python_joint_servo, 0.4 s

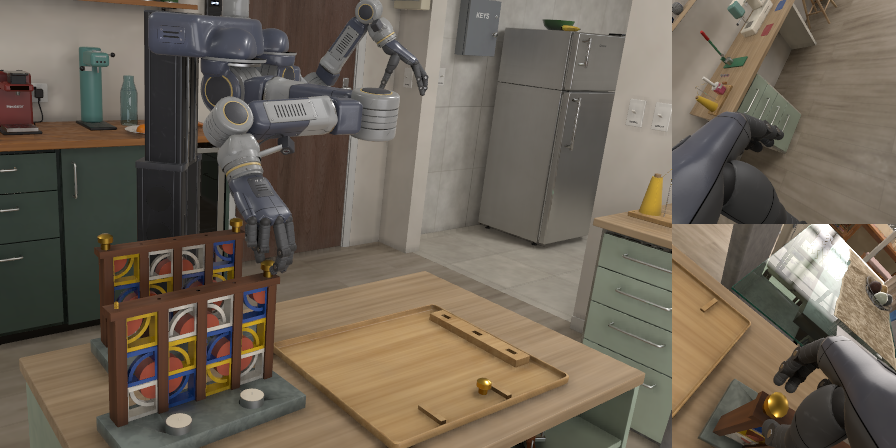R joints 19 87 95 118 -48 -89 -93, 230 -550 232, 0 0 -100, 70 -71 0, 36, tips 15 21 124, 24 72 125, 6 73 125, -10 40 66, -22 39 59. L joints 70 82 -36 100 74 -110 16, 430 383 444, 0 0 -100, -100 0 0, 96, tips 15 12 123, 21 -106 124, 4 -106 125, -13 -107 122, -28 -104 102. Torso joints 615. Base. Camera 402 -1561 604, -6 96 -28, 99 9 7
right.servo_j([0.336, 1.516, 1.650, 2.051, -0.836, -1.557, -1.619])
right.gripper.move(0.036)
right.move_thumb(0.015, 0.021, 0.124)
right.move_index(0.024, 0.072, 0.125)
right.move_middle(0.006, 0.073, 0.125)
right.move_ring(-0.010, 0.040, 0.066)
right.move_little(-0.022, 0.039, 0.059)
left.servo_j([1.230, 1.429, -0.620, 1.750, 1.299, -1.920, 0.273])
left.gripper.move(0.096)
left.move_thumb(0.015, 0.012, 0.123)
left.move_index(0.021, -0.106, 0.124)
left.move_middle(0.004, -0.106, 0.125)
left.move_ring(-0.013, -0.107, 0.122)
left.move_little(-0.028, -0.104, 0.102)
torso.move(0.615)
base.move(0.000, 0.000, 0.000)

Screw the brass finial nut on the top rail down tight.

right.servo_j([0.334, 1.505, 1.664, 2.051, -0.820, -1.551, -1.623])
right.move_little(-0.021, 0.039, 0.060)
